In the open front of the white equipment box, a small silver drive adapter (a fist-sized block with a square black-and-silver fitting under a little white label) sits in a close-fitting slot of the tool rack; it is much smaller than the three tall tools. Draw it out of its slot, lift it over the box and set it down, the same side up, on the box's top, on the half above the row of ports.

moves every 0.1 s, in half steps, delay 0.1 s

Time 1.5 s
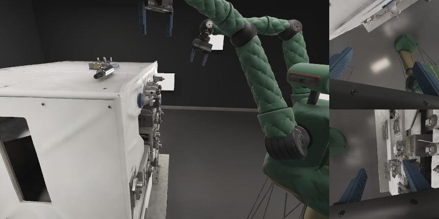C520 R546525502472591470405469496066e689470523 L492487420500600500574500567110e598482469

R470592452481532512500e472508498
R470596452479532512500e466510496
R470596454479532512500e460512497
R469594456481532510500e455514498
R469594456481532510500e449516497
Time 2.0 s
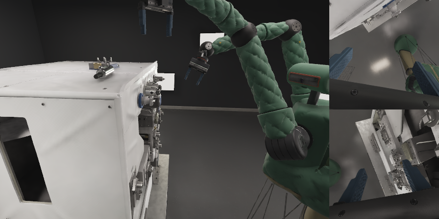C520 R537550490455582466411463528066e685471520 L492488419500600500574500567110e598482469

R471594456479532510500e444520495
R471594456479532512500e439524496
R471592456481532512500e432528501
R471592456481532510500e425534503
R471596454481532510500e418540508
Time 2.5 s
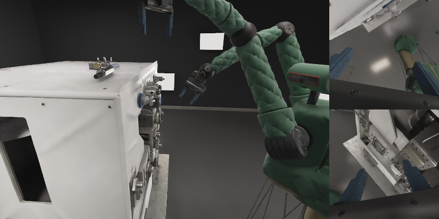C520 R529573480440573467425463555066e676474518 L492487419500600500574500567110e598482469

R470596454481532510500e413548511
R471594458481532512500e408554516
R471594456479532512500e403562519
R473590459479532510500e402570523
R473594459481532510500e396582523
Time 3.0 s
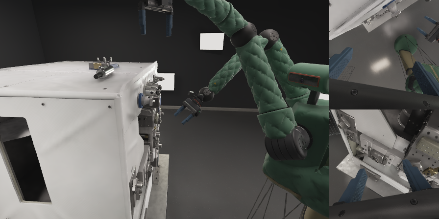C520 R519601468424560475451471582066e652487520 L492488419500600500574500567110e598482469

R473592459481530510500
R474588459481530510500e396606542
R476584462481528510500e400614541
R479578466484526509500e407618538
R481572467486524509500e413624539
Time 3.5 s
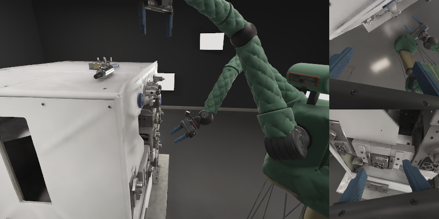C520 R512622458415552486473482595066e633506527 L492488419500600500574500567110e598482469

R482570469486524509500e419634541
R482570469486524509500e423640533
R480566471486524507500e430636521
R483566467486522507500e435648522
R483560474486520507500e448654529
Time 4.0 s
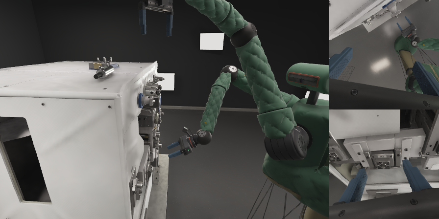C520 R505642450411545500497494600066e611544536 L492487419500600500574500567110e599481469

R490548479488516506500e460644530
R494526488495510505500e476606523 L506496501
R501510496497506503500e488566516
Re495530505
R504496499
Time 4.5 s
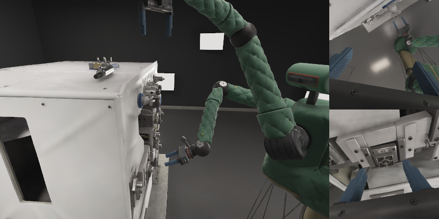C520 R503650447410542506507500600066e605565541 L492488420500600500574500567110e599481469

hold
hold
hold
R504496501
R506494501
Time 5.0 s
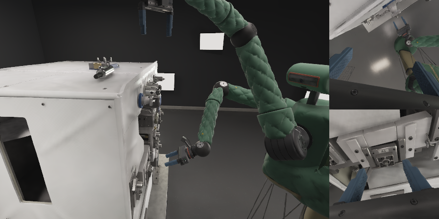C520 R503650447410542506506500600066e605565541 L492488419500600500574500567110e599482469

hold
hold
hold
R502498498
R494504499e495530505
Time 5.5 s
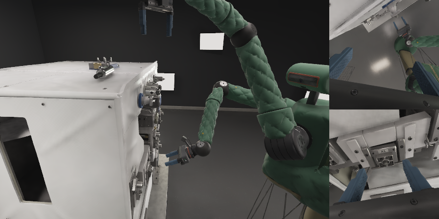C520 R504650447409542506506500600066e605565541 L492488419500600500574500567110e599482469

R484514498e493550511
R467532501500498500500e489592514
R453546499e487628513
R445554500e490646510
R445552498e493644503 Le478510497
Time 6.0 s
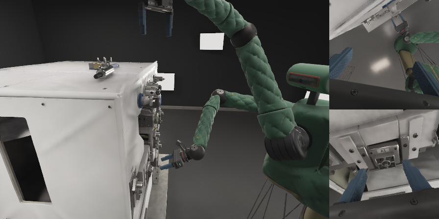C520 R493659447410543505506500600066e603588544 L492488420500600500574500567110e599482469

R455542498e498620498
R468528497e500582492
R476518499e500564490
R478514499e502566490
R481512502e502556490
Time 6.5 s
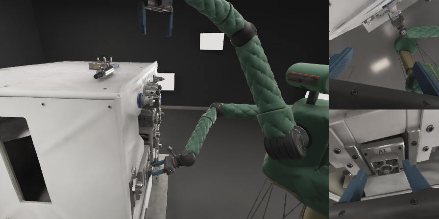C520 R484668446410542505505500600066e603606543 L492488419500600500574500567110e599481469

R483506502
R489502502
R498500500
hold
hold
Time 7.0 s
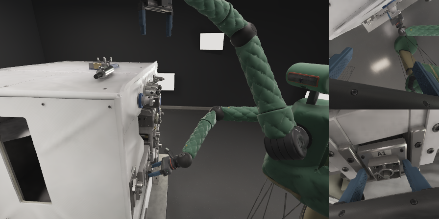C520 R480670447410542505505500600066e603613541 L492488420500600500574500567110e599481469

hold
hold
hold
R504496499
hold
hold
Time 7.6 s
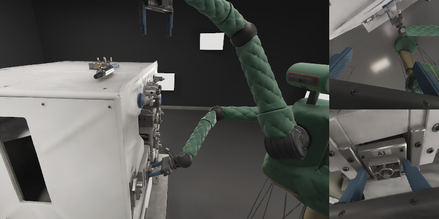C520 R481669447409542505506500600066e603613541 L492488419500600500574500567110e599481469

hold
hold
R504496501500500500460
R504496501500500500460
R504496501500500500460
R505496497500498500460
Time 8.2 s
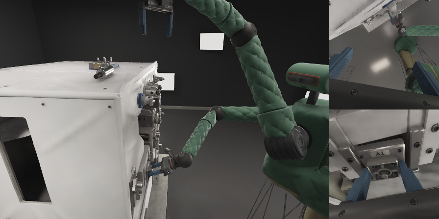C520 R481669447410542505506500600051e603613542 L492488420500600500574500567110e599481469

R503496497500498500490
R503496497500500500490
R507496497500500500490
R511496496
R517496496
R528496496
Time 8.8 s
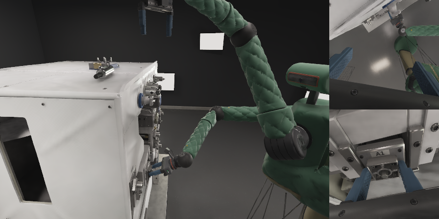C520 R481669447409542505506500600051e603613542 L492488419500600500574500567110e599481469

R534496495
R534496495
R527496498
R521496499
R514496501
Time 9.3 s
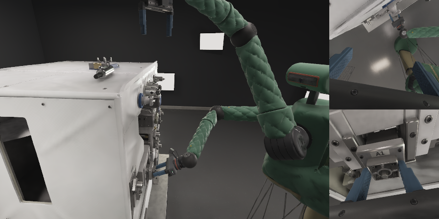C520 R488669446409542505505500600051e605613545 L492487419500600500574500567110e599481469

R508496500
hold
hold
R504496501502500500540
R504496501502500500540
R504496501500500500540
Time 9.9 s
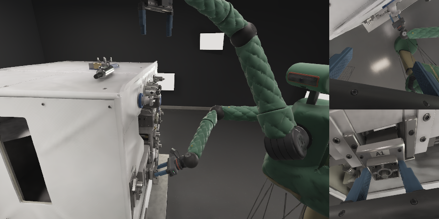C520 R489669446410542505505500600051e605613545 L492488419500600500574500567110e599481469

R504496499500500500530
hold
hold
R500496500
R492494500
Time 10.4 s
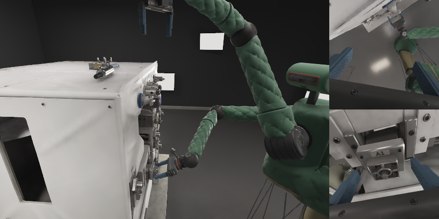C520 R489669446410542505505500600093e605613545 L492488419500600500574500567110e599481469

R481492502
R473490502
R471490502
R477490501
R488492499
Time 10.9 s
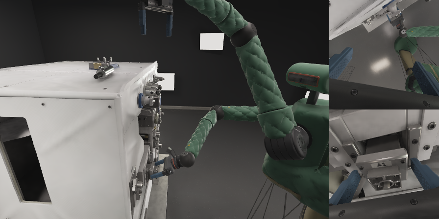C520 R483668447410543505505500600093e604612543 L492488419500600500574500567110e599481469

hold
hold
hold
R502496500500500500460
R502496500500500500460
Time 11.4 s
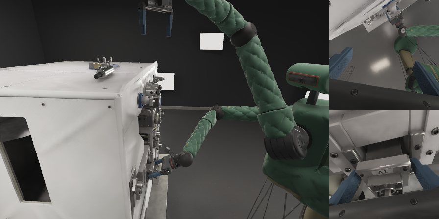C520 R481668447410542505505500600093e603612542 L492488419500600500574500567110e599481469

R502496498500500502460
R504496499500500502490
R509496498500500500490
R515496497500500500490
R529496498
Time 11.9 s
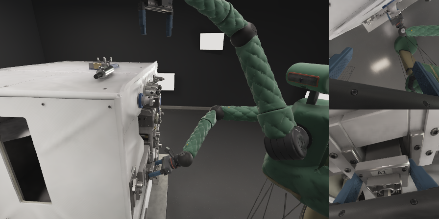C520 R481668447410542505506500600079e603612542 L492488419500600500574500567110e599481469

R546494498
R562494498
R573492496
R581490496
R583484496
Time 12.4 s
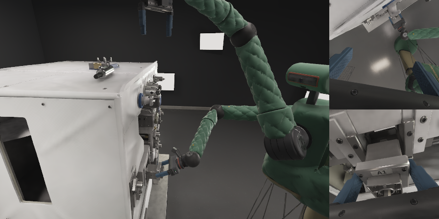C520 R495668446410542505506500600079e607612549 L492488420500600500574500567110e599481469

R580476500
R575468503
R570456508
R561442512
R551428518
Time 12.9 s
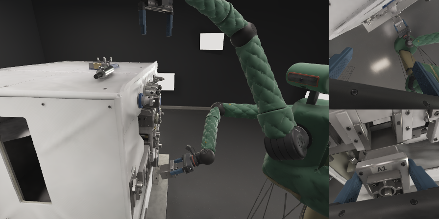C520 R514661447410543505506500600078e611607558 L492488419500600500574500567110e599481469

R540418524
R526404529
R515390534
R508384537
R505380540
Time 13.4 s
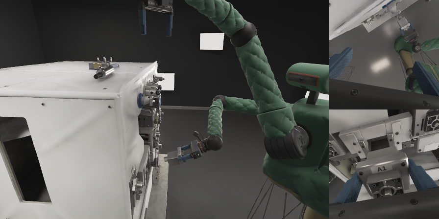C520 R521642453410543505505500600078e615596565 L492488420500600500574500567110e599481469

R506380538
R506382538
R506384538
R506386538
R506386538
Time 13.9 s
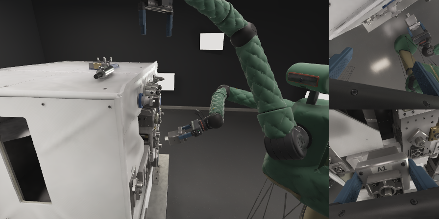C520 R522613463410543505505500600078e623577574 L492488419500600500574500567110e599481469

R506386536
R506384538
R506386536
R506386538
R506384538
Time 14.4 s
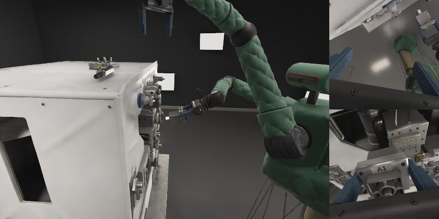C520 R522582474410543505505500600078e635557581 L492488419500600500574500567110e599481469

R506384538
R506386536
R506386538
R508382539
R505384540
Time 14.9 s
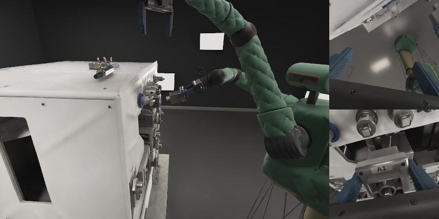C520 R523556483410543505505500600078e643545583 L492488419500600500574500567110e598481469

R504386538
R499388539
R488386542
R474398541
R458404542
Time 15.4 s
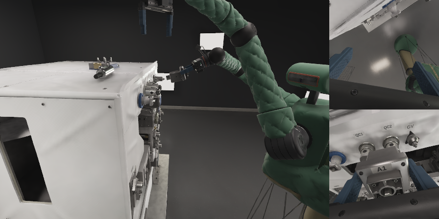C520 R521528494410543505505500600078e651534583 L492488419500600500574500567110e598481469

R440422539
R424436538
R410456533
R403472531
R397488528
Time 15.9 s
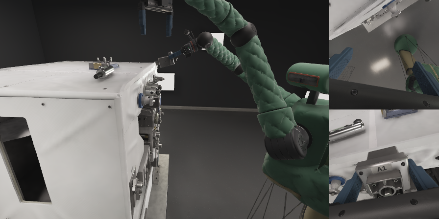C520 R500510505410543505505500600078e642532572 L492488419500600500574500567110e598481469

R394498525
R395506521
R397508517
R399508518
R408506516e428528414
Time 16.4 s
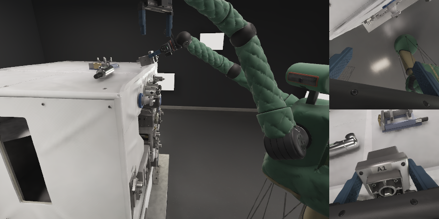C520 R471511511410543505505500600078e625537556 L492488420500600500574500567110e599481469

R423504513e439524416
R440502511e446524422
R459500507e454524434
R478500505e463520448
R493496503e474516461
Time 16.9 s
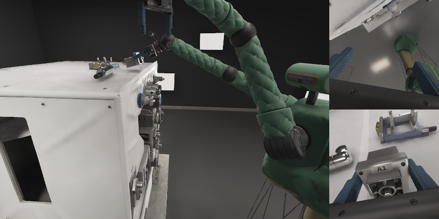C520 R453514514410543505505500600078e616540542 L492488419500600500574500567110e599481469

R502494500e479514468
Re482514473
hold
hold
hold
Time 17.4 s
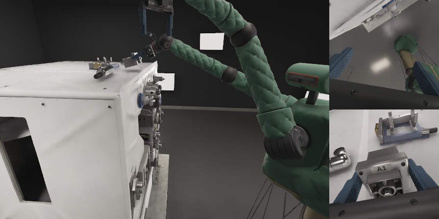C520 R452514515410543505506500600078e615540541 L492488420500600500574500567110e599481469

hold
R509494498
hold
hold
R508492500
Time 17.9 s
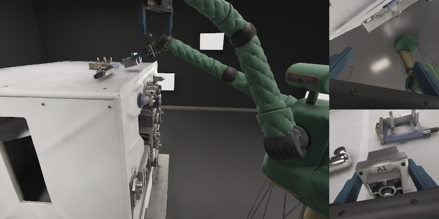C520 R452514515410543505506500600078e615540542 L492488419500600500574500567110e599481469

hold
hold
R502492498
R498492502
R490492506
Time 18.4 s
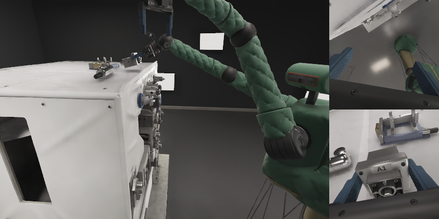C520 R451514515410543505505500600078e614540540 L492488419500600500574500567110e599481469

R485492511499500504500
R483494511
R486496509
R492500506
R502506500
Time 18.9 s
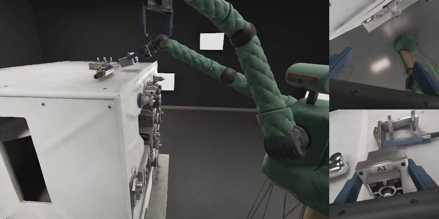C520 R445514517409542505505500600078e611541533 L492488419500600500574500567110e599481469

R512508501
R518508500
R523508499
R521510499
R519508498
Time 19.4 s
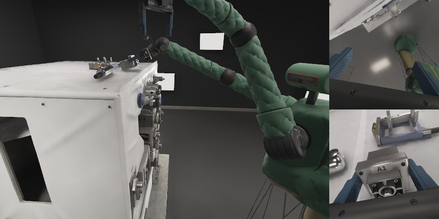C520 R447518518409542505506500600078e613543540 L492487420500600500574500567110e599481469

R517510496
R517514496
R517514498
R515512497e489512493
R511510498e487510485
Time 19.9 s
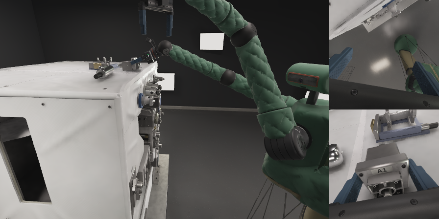C520 R450522517409540505506500600078e615545546 L492488419500600500574500567110e599481469

Re484514480
R506502499
hold
hold
R504500499499498496520
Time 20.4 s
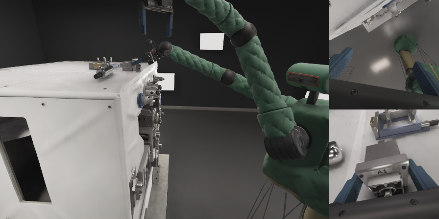C520 R451522517409540505506500600078e615545547 L492488419500600500574500567110e599481469

hold
hold
hold
hold
R516490500
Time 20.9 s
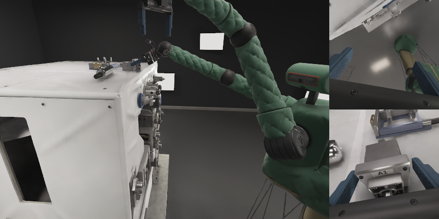C520 R450523517409542504505500600098e615545546 L492488419500600500574500567110e599481469

R527486500
R543476500
R558470497
R577460497e530484538
R588454493e538478541
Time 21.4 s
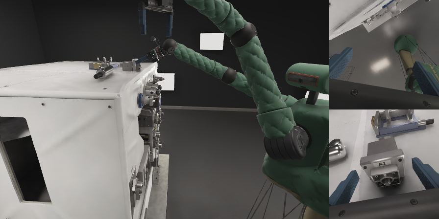C520 R459519517409542504505500600098e620543552 L492488420500600500574500567110e599481469

R596448493
R592452492
R581458494
R567466495
R546476496
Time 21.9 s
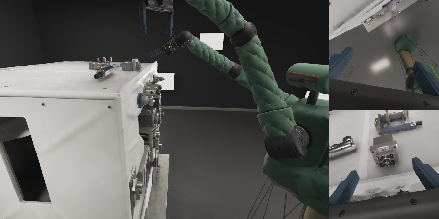C520 R482507516409542504505500600098e634535567 L493487419500600500574500567110e598481469

R529484498
R516492500
hold
hold
hold
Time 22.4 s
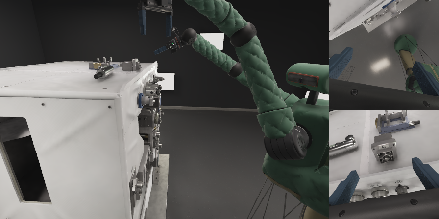C520 R485506515409542504505500600098e636534568 L492488420500600500574500567110e598481469

hold
hold
hold
hold
hold
hold
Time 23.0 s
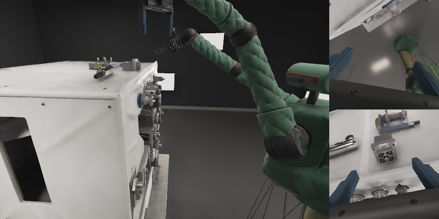C520 R485505515409542504505500600098e637534568 L492488419500600500574500567110e598481469

hold
hold
hold
hold
hold
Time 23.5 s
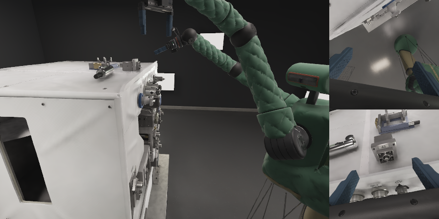C520 R485506515409542504505500600098e637534568 L492488420500600500574500567110e599481469

hold
R504496499
hold
hold
hold
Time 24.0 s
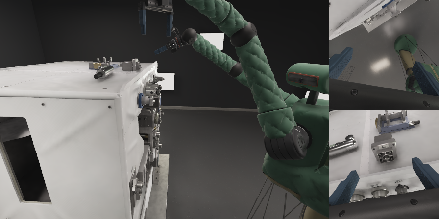C520 R485505515409542504505500600098e637534568 L492488419500600500574500567110e598481469

done
